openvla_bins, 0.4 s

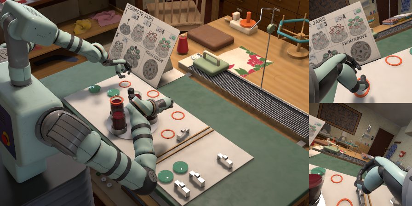R 48 22 1729, 17 34 93, 87 -49 2, 0, tips 15 33 90, 16 42 91, 5 38 53. L -132 -128 2060, 39 85 35, -64 52 -56, 9, tips 14 -24 91, 15 -55 92, 6 -37 62. Base. Camera 1195, -1 -80 -60

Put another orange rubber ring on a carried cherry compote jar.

71 115 132 136 139 114 2 128 129 128 128 127 128 128 128 128 131 120 159 120 113 128 28 128 128 128 128 128 128 128 128 128 128 128 128
